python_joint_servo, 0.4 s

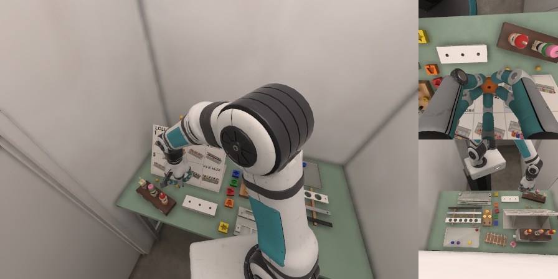R joints -33 18 118 -1 44 25, 440 249 205, 0 -1 -100, 99 15 0, 23, tips 0 -19 146, 20 -7 146, 12 17 146, -11 15 146, -17 -5 146. Torso joints 780. Base. Camera 22 177 878, 69 -10 -72, -14 -99 0
arm.servo_j([-0.582, 0.310, 2.065, -0.011, 0.771, 0.440])
arm.gripper.move(0.023)
arm.move_thumb(0.000, -0.019, 0.146)
arm.move_index(0.020, -0.007, 0.146)
arm.move_middle(0.012, 0.017, 0.146)
arm.move_ring(-0.011, 0.015, 0.146)
arm.move_little(-0.017, -0.005, 0.146)
torso.move(0.780)
base.move(0.000, 0.000, 0.000)

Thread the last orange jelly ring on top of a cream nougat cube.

arm.servo_j([-0.690, 0.506, 1.765, -0.001, 0.870, 0.498])
arm.gripper.move(0.008)
arm.move_thumb(0.000, -0.010, 0.141)
arm.move_index(0.006, -0.002, 0.139)
arm.move_middle(0.003, 0.004, 0.138)
arm.move_ring(-0.002, 0.002, 0.138)
arm.move_little(-0.006, -0.001, 0.139)
